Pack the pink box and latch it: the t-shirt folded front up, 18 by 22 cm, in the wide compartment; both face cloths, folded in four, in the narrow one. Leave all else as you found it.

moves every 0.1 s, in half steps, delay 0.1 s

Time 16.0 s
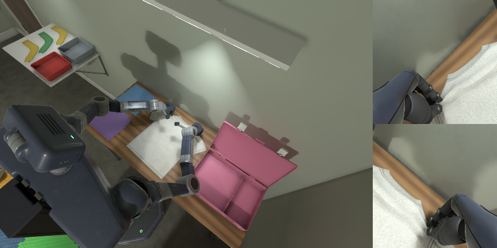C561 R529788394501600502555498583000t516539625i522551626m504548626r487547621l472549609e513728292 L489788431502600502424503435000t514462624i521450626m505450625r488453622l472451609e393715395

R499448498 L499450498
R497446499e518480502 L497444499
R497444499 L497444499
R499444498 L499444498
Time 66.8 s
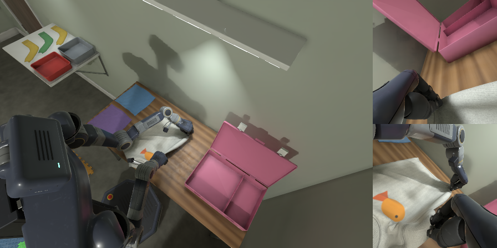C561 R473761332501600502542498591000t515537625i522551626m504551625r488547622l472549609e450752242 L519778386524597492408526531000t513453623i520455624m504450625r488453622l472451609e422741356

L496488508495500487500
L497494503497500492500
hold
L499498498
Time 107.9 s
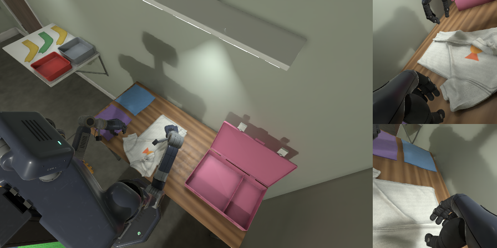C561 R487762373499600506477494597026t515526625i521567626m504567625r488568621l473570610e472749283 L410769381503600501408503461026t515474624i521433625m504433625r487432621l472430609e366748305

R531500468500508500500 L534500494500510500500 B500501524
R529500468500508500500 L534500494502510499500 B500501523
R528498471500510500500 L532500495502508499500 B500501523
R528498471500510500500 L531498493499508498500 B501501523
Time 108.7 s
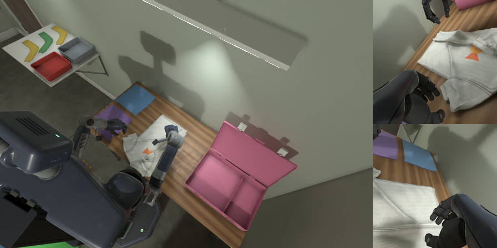C561 R487762373499600505477495597026t515526625i521567626m504567625r488568621l473570610e467750287 L410769381503600501408503460026t515474624i521433625m504433625r487432621l472430609e361750307

R525498474500508500500 L526498495500508500500 B500500519
R523500477498508501500 L526498495502508499500 B500500518
R522500477498506501500 L526498495502508499500 B500501517
R522498477500506500500 L521500494500506500500 B500501516
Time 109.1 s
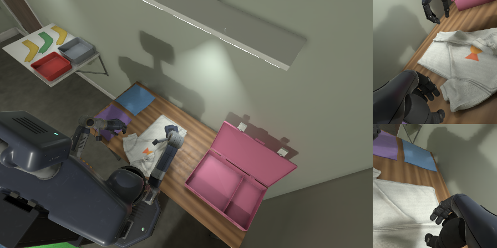C561 R487762373499600505477495597026t515526625i521567626m504567625r488568621l473570610e466751288 L410769381503600502408504461026t515474624i521433625m504433625r487432621l472430609e359751308

R518498479500506500500 L518500496500506500500 B500500515
R517498481500506500500 L520498497500506500500 B501500514
R517500483500506500500 L520498497500504500500 B501501513
R513500484500504500500 L516500496499504498500 B500501512
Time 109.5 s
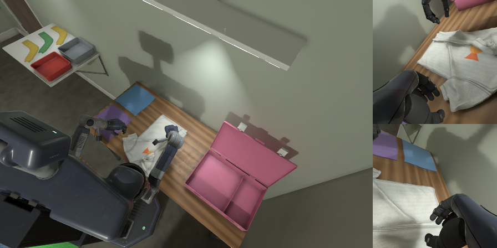C561 R488762373499600505478495597026t515526625i521567626m504567625r488568621l473570610e464751290 L410769381503600501408503461026t515474624i521433625m504433625r487432621l472430609e357751309

R510498486500504500500 L512500498499504498500 B500500511
R510498486 L511498496502504499500 B500500510
R510500488500502500500 L511498496 B500500508
R509500490500504500500 L509500497500502500500 B500500507
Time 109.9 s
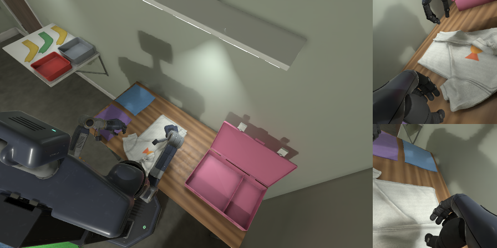C561 R487762373498600505477495597026t515526625i521567626m504567625r488568621l473570610e463751291 L410769381503600502408504460026t515474624i521433625m504433625r487432621l472430609e356751309

R508498493 L508500497500502500500 B500500505
R504498494 L506500498500502500500 B500501504
R502498495 L502498499500502500500 B500501503
hold
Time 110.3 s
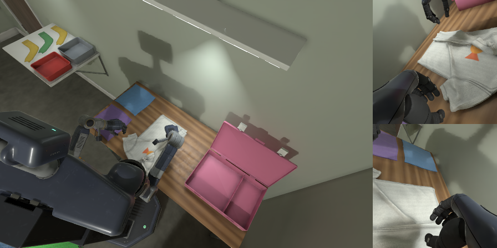C561 R487762373498600505477495597026t515526625i521567626m504567625r488568621l473570610e462751291 L410769381503600502408503460026t515474624i521433625m504433625r487432621l472430609e355751309

L499500498
hold
hold
R499500498
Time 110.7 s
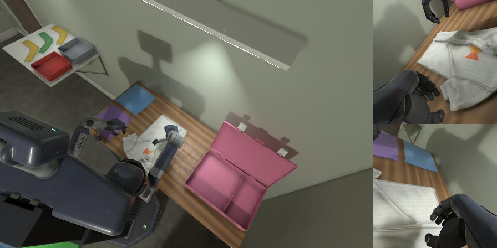C561 R487762373498600505477495597026t515526625i521567626m504567625r488568621l473570610e462751291 L410769381503600501408503461026t515474624i521433625m504433625r487432621l472430609e355751310

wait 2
R497498503
R496500508500498500500
R494500517500496500500 L501498497
R491498527500494500500
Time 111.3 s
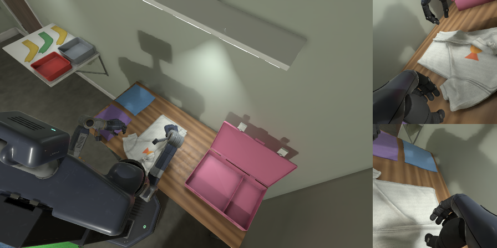C561 R487762374498600505476495597026t515526625i521567626m504567625r488568621l473570610e462751292 L410769381503600501408504461026t515474624i521433625m504433625r487432621l472430609e355751310

R486498537500492500500 L503500497
R482502545500492500500 L503500497
R479504554500488500500 L502502495500502500500
R478504561501486497500 L504502494
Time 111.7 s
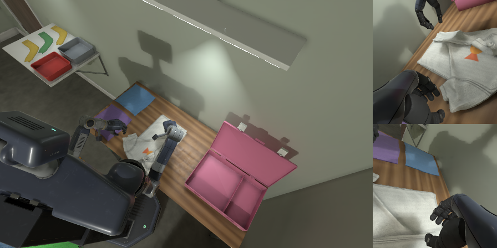C561 R484762382498600504471495596026t515526625i521567626m504567625r488568621l473570610e466750297 L411769381503600501408503460026t515474624i521433625m504433625r487432621l472430609e355751310

R478506568501486497500 L504504494
R478510568500484500500 L504504494
R477512566500482500500 L504506494500502500500
R476516564500482500500 L505508496
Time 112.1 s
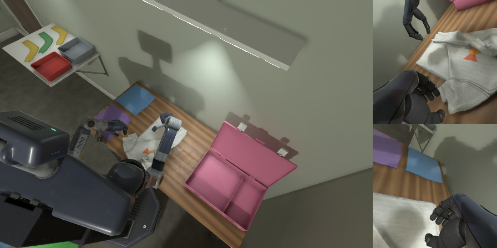C561 R480764397498600503460496592026t515526625i521567626m504567625r488568621l473570610e471747308 L412770380503600501408503461026t515474624i521433625m504433625r487432621l472430609e355751309

R476520564502482499500 L505510496500502500500
R478524561502480499500 L505510496
R479528559500478500500 L502514495
R480534556500476500500 L502520495500502500500
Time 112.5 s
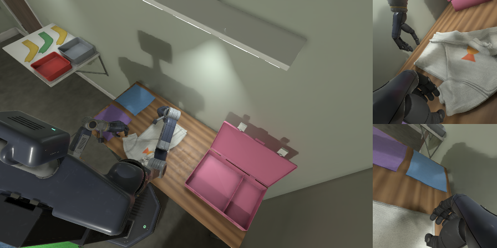C561 R475769411498600502447497585026t515526625i521567626m504567625r488568621l473570610e474742319 L413772380503600501407503463026t515474624i521433625m504433625r487432621l472430609e355751308

R482542551501476497500 L501526497
R486548543501480497500 L502532499
R489550529502488499500 L499540498
R493546515 L499544496
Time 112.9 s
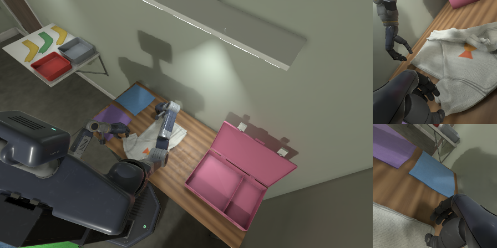C561 R471778423499600501433498574026t515526625i521567626m504567625r488568621l473570610e476734331 L414778379503600501407503463026t515474624i521433625m504433625r487432621l472430609e354751306

R496540508 L499540498500500500500
R497530503 L499532498
R498520501 L499522498
R500510500 L499512498
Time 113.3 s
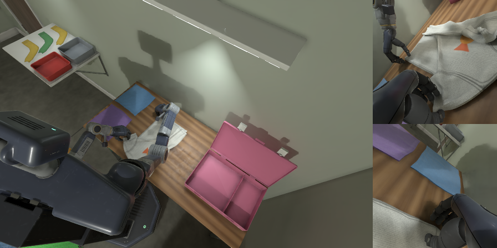C561 R470787426498600502432498573026t515526625i521567626m504567625r488568621l473570610e476732333 L414787379503600501407503463026t515474624i521433625m504433625r487432621l472430609e354751304

R502504499 L499506498
hold
hold
Rt499505500i500495500m500495500r500496500l500496500 Lt500496500i500504500m500503500r500504500l500504500
